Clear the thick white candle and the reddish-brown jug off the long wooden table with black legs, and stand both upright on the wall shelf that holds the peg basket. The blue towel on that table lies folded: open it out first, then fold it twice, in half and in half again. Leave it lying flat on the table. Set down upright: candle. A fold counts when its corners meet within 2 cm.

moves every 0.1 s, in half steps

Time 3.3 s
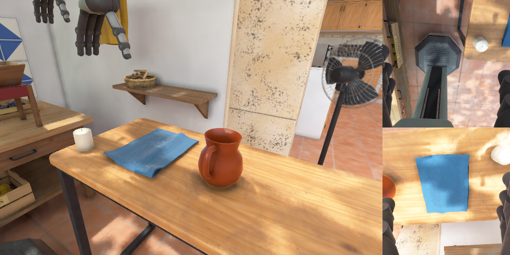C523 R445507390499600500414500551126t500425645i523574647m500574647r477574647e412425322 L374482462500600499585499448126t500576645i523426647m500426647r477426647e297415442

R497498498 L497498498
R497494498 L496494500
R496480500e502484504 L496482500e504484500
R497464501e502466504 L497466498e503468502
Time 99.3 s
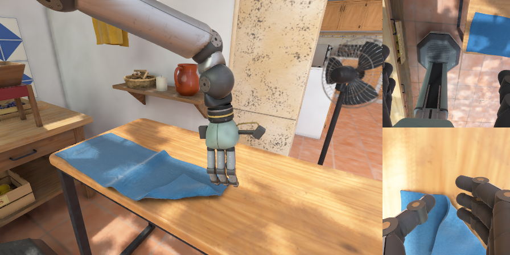C523 R525577357518598489462497408025t500477645i523520647m500520647r477520647e445476349 L374460462500600499585499448126t500576645i523426647m500426647r477426647e297393442

R495496497517596487500t500501500i500499500m500499500r500499500
R494496499518596489500t500502500i500498500m500499500r500498500
R494498499518594489500t500503499i500498500m500499500r500498500
R495498501519596488500t500512496i500494498m500494498r500494498
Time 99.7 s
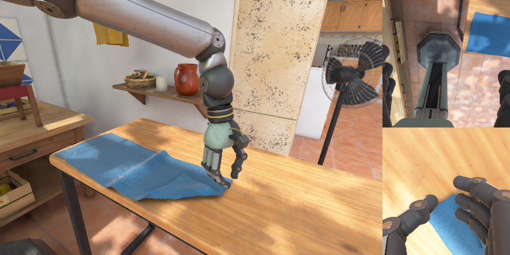C523 R525577357518598489407513465019t500481644i523517646m500518646r477517646e444479349 L374460462500600499585499448126t500576645i523426647m500426647r477426647e297393442

R494496499519596488500t500502500i500498500m500498500r500498500
R494496499518596489500t500501500i500499500m500499500r500499500
R494496499518596489500t500505498i500496499m500497499r500496499
R487498506515588490500t500498502i500500501m500499501r500500501
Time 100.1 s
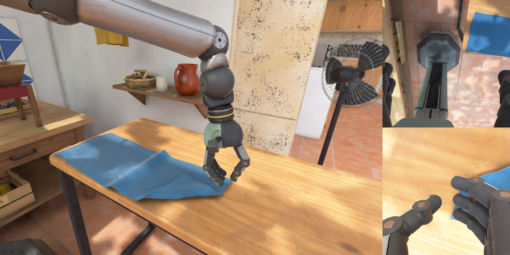C523 R525577357518598489409520535011t500486643i523514646m500515645r477514646e444481350 L374460462500600499585499448126t500576645i523426647m500426647r477426647e297393442

R463502532513558498500t500502500i500499500m500499500r500499500
R436502562509522508500t500496502i500502501m500502501r500502501
R425502577509506512500m500500501
R423504580509502512500
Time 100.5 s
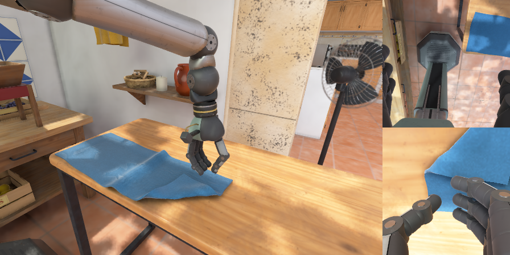C523 R513578370511599493416513553014t500484644i523515646m500516647r477515646e444480344 L374460462500600499585499448126t500576645i523426647m500426647r477426647e297393442

R422504582508502514500
R427504578508502514500e503500515
R437512570509502512500
R449522552507502508500
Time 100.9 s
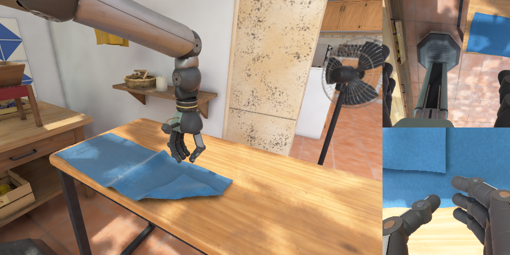C523 R498581386502600499416502555014t500484645i523515646m500515647r477515646e444480344 L374460462500600499585499448126t500576645i523426647m500426647r477426647e297393442

R470536529
R489542507
R498536483
R503522467502500501500
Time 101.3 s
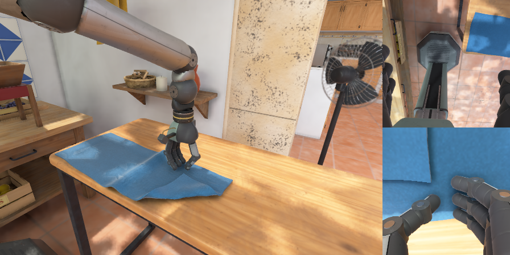C523 R496589386500600499417501555014t500484645i523515646m500515647r477515646e443484346 L375460462500600499585499448126t500576645i523426647m500426647r477426647e297393442

R506504450
R507494440
R506490434
R507490437
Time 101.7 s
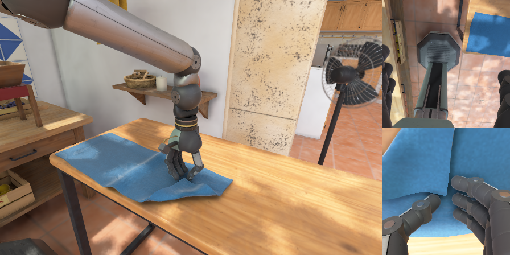C523 R498589374500600500417500555014t500484645i523515646m500515647r477515646e443483339 L374460462500600499585499448126t500576645i523426647m500426647r477426647e297393442

R508492438
R508494435
R508494435
R508494435
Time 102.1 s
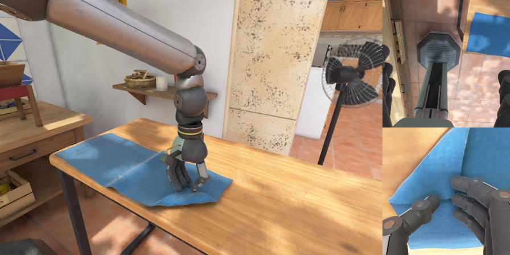C523 R501588360500600500417500555014t500484645i523515646m500515647r477515646e442481332 L374460462500600499585499448126t500576645i523426647m500426647r477426647e297393442

R507496437
R508498435
R507500437 L496498500
R508498435t500498500i500502500m500502499r500502500
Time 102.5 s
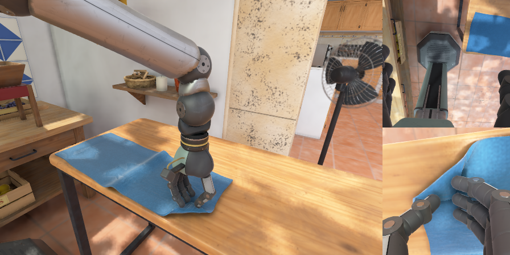C523 R504588346500600500417500555014t500483645i523515646m500515647r477515646e441480328 L374460462500600499585499448126t500576645i523426647m500426647r477426647e297393442

R507494440t500494500i500506500m500505499r500506500
R505486447t500491500i500509500m500509500r500509500
R505456471t500489500i500511500m500511500r500511500
R504430498t500488500i500512500m500512500r500512500
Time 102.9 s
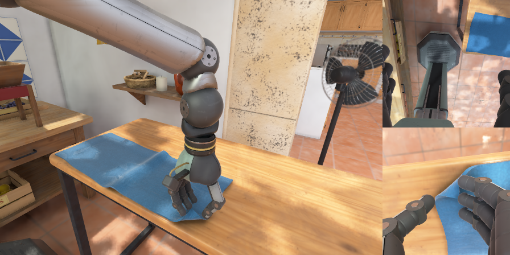C523 R506582338500600500416500555031t500475645i523524646m500524647r477524646e440478324 L375460462500600499585499448126t500576645i523426647m500426647r477426647e297393442

R504442516t500487500i500512500m500512500r500512500
R504472521t500487500i500512500m500513500r500512500
R508494526t500489500i500510500m500510500r500510500
R513500529i500506500
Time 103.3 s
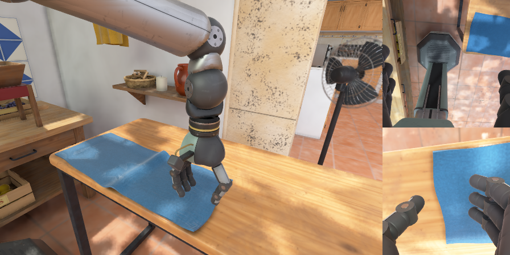C523 R508577342500600500416500555057t500462645i523537647m500537647r477537647e441476326 L374460462500600499585499448126t500576645i523426647m500426647r477426647e297393442

R513502529
R513502529
R513502529
R512502530
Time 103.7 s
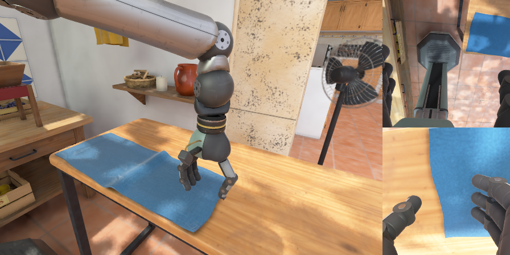C523 R512578349500600500416500555061t500460645i523538647m500539646r477539647e443480338 L374460462500600499585499448126t500576645i523426647m500426647r477426647e297393442

R510504531
R509502528
R505496519
hold
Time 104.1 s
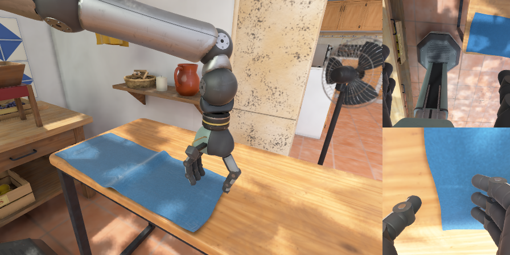C523 R515579354500600500416500555062t500459645i523538647m500539646r477539647e443484354 L375460462500600499585499448126t500576645i523426647m500426647r477426647e297393442

hold
hold
hold
hold
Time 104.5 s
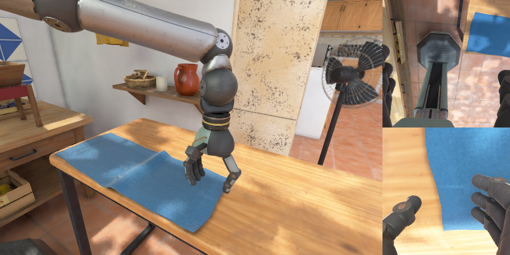C523 R515579354500600500416500555062t500459645i523538647m500539646r477539647e443484354 L374460462500600499585499448126t500576645i523426647m500426647r477426647e297393442

hold
R493498500
hold
hold
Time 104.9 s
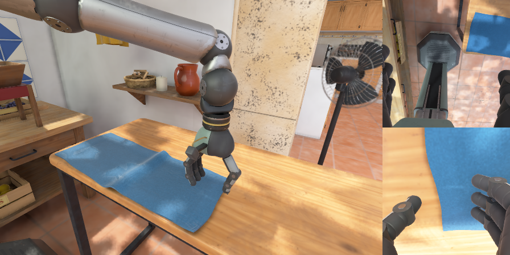C523 R515579354500600500416500555062t500459645i523538647m500539646r477539646e443484355 L374460462500600499585499448126t500576645i523426647m500426647r477426647e297393442

hold
R484520504502498501500
R476542509502494504500
R478544510502494504500
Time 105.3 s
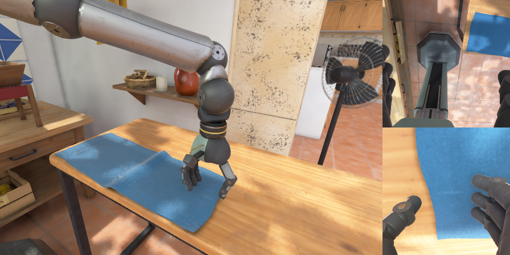C523 R512585355498600501415498553062t500459645i523538647m500539646r477539647e443487355 L374460462500600499585499448126t500576645i523426647m500426647r477426647e297393442

R484532507502498504500
R490526501502500501500
R493518500
R494508499
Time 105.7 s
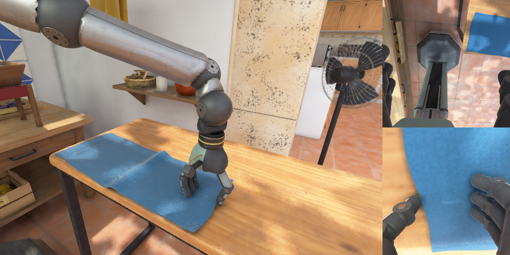C523 R512591356497600502415496553061t500459645i523538646m500538646r477539646e441491356 L374460462500600499585499448126t500576645i523426647m500426647r477426647e297393442

hold
Ri500501500
hold
hold
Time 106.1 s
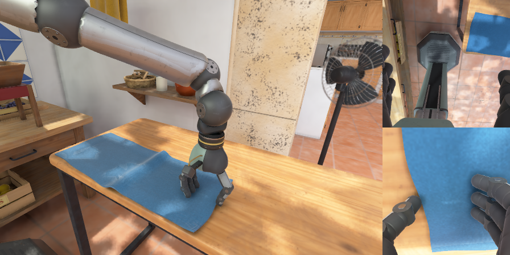C523 R512591356497600502415496553061t500459645i523538646m500538646r477539646e441491356 L374460462500600499585499448126t500576645i523426647m500426647r477426647e297393442

R494500499
R494502499t500502500i500499500m500499500r500498500
Rt500505500i500495500m500495500r500495500
Rt500509500i500491500m500491500r500491500
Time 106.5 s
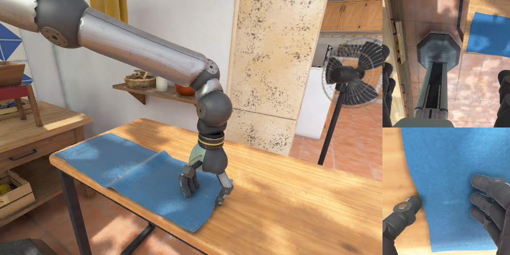C523 R511591356496600502415496552058t500461645i523537646m500537646r477538646e441491357 L374460462500600499585499448126t500576645i523426647m500426647r477426647e297393442

Rt500511500i500488500m500488500r500488500
Rt500512500i500488500m500488500r500488500
Rt500504499i500498500m500498500r500498500
Rt500513497i500494499m500494499r500494499
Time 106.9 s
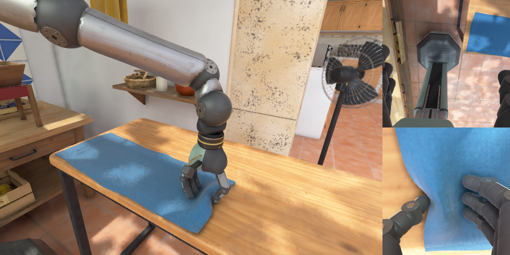C523 R511591356496600502415496552039t500471645i523528646m500528646r477529646e441491357 L374460462500600499585499448126t500576645i523426647m500426647r477426647e297393442

Rt500521493i500489497m500489497r500489497
Rt500522492i500487497m500487497r500487497
Rt500516495i500489498m500489498r500489498
Rt500506499i500494500r500494500
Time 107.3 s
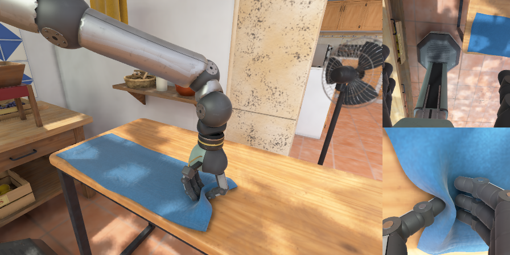C523 R511592356496600502415496552009t500491638i523518644m500517644r477518644e441491357 L374460462500600499585499448126t500576645i523426647m500426647r477426647e297393442

R497498498t500498503i500497501m500497501
Rt500495504i500499502m500499502r500500502
Rt500494504
Rt500495503i500500501m500500501
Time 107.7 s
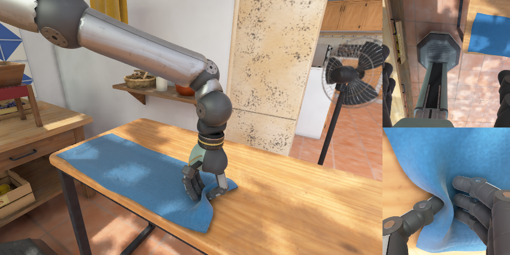C523 R511591356496600502415496552012t500487642i523517645m500517646r477517645e441491357 L374460462500600499585499448126t500576645i523426647m500426647r477426647e297393442

Rt500496502
Rt500497502
Rt500497502r500501501
Rt500497501i500501501m500501501
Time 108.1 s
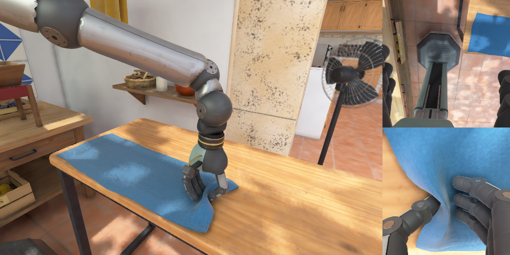C523 R511591356496600502415496552016t500483644i523517645m500517646r477517645e441491357 L374460462500600499585499448126t500576645i523426647m500426647r477426647e297393442

hold
Rt500499500i500500501m500500501
Rt500506498i500497500m500497500r500497500
Rt500514494i500493498m500493498r500493498
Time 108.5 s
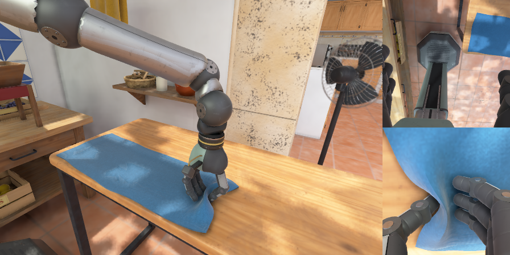C523 R511591356496600502415496552015t500484644i523516646m500516646r477517646e441491357 L374460462500600499585499448126t500576645i523426647m500426647r477426647e297393442

Rt500520491i500489496m500489496r500490497
Rt500517492i500490497m500490497r500490497
R487488499i500492498m500491497e508478474
R475468507t500512495r500495499e515448435
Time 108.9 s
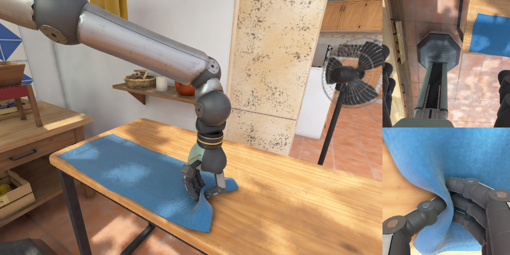C523 R510590356497600502415496553004t500492641i523508644m500514645r477508643e442489354 L375460462500600499585499448126t500576645i523426647m500426647r477426647e297393442

R471450513500500500500i500495499m500490497r500496499e512436415
R468438516t500512494m500489497r500496499
R466444515t500513494
R480466511i500495498m500488496r500496499
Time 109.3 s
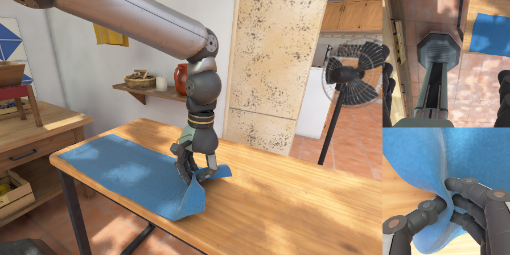C523 R505579359497600502415497553004t500493642i523507644m500514646r477507643e443477336 L374460461500600499585499448126t500576645i523426647m500426647r477426647e297393442

R490488506
Rt500514493m500487496r500496499
hold
Ri500495499
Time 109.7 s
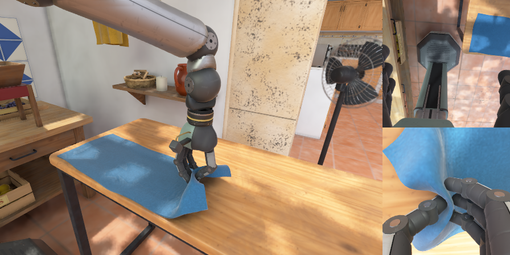C523 R505579360497600502415496553004t500493642i523507644m500514646r477506644e443476335 L375460462500600499585499448126t500576645i523426647m500426647r477426647e297393442

hold
R497498498i500494498m500486495r500496498
R498498499t500515492
hold
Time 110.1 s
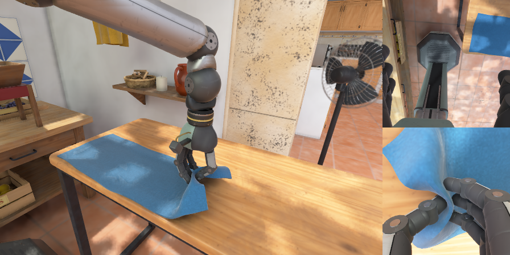C523 R505579359497600502415496553004t500493642i523506644m500514646r477506643e443476335 L374460462500600499585499448126t500576645i523426647m500426647r477426647e297393442

hold
Rr500496499
hold
hold
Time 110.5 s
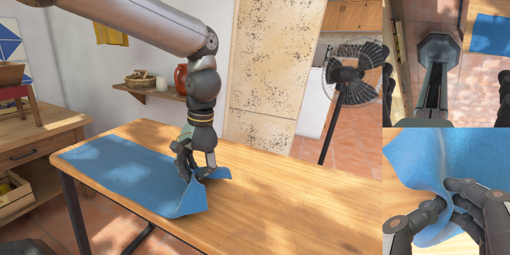C523 R505579359497600502415496553004t500493642i523506644m500514646r477505644e443476335 L374460462500600499585499448126t500576645i523426647m500426647r477426647e297393442

R464478523
R430456545498498499500r500496498
R415442550
R418442550501498498500
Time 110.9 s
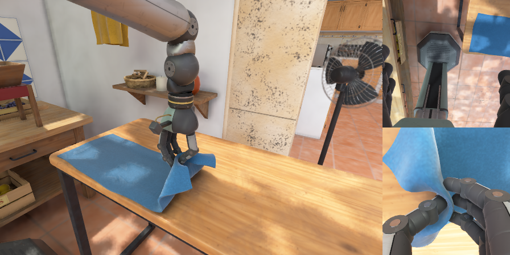C523 R492570368498600501414498552004t500493642i523506644m500514646r477505644e441471325 L374460462500600499585499448126t500576645i523426647m500426647r477426647e297393442

R420442551500498500500
R421444553500498500500
R420450555
R415456555500498500500
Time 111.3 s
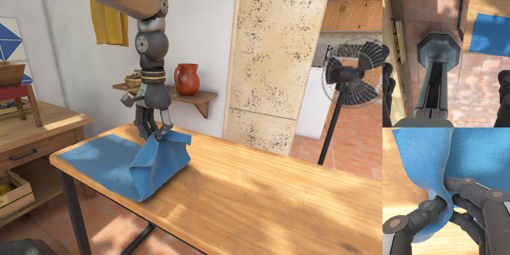C523 R475559379499600501414498551004t500493642i523506644m500514646r477505644e439468319 L374460462500600499585499448126t500576645i523426647m500426647r477426647e297393442

R411468555
R410482556
R408498560500498500500
R410512559
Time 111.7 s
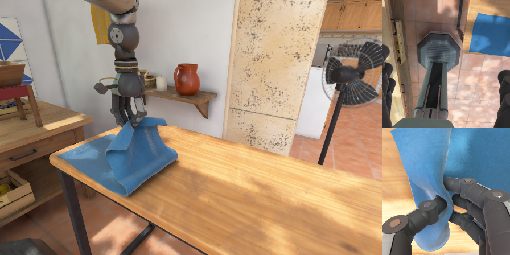C523 R458556390499600501413499550004t500493642i523506644m500514646r477505644e440468321 L374460462500600499585499448126t500576645i523426647m500426647r477426647e297393442

R411526557500498500500
R415536555
R416546553498498499500
R422552552e513528565
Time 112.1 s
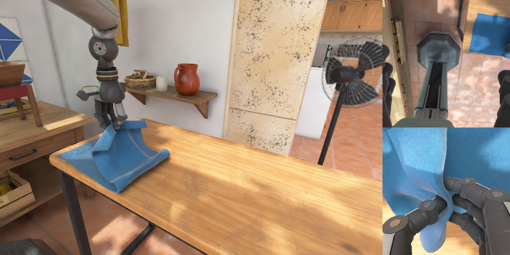C523 R437565403500600500413500549004t500493642i523506644m500514646r477505644e443473332 L374460462500600499585499448126t500576645i523426647m500426647r477426647e297393442

R423558550500498500500e509532568
R427558546e505534568
R432558542500498500500
R442554536
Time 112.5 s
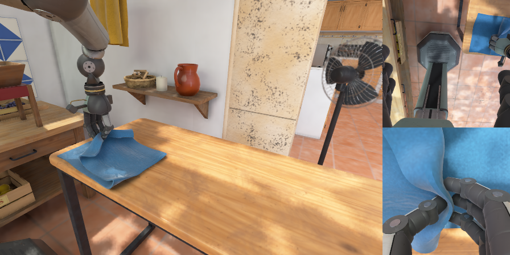C523 R422578413500600499412500548004t500493642i523506644m500514646r477505644e444480347 L374460462500600499585499448126t500576645i523426647m500426647r477426647e297393442

R449548533
R451544529i500495498
R469526517501500498500t500508496i500500499m500491497r500501500
Rt500494501i500510502m500501499r500511502
